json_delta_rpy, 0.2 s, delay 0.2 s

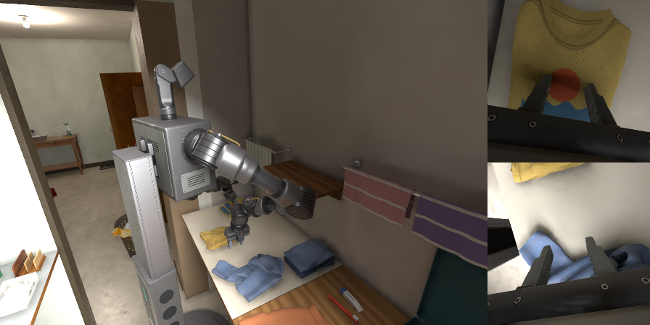R 240 -123 116, 7 30 -95, 97 -23 0, 50. L 564 294 51, 37 -9 -92, -21 -98 1, 50. Base. Camera -330 -919 874, 60 73 -33, 76 -64 -5

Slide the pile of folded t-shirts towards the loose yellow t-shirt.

{"left": {"position": {"x": -6.0, "y": 0.0, "z": -1.0}}}
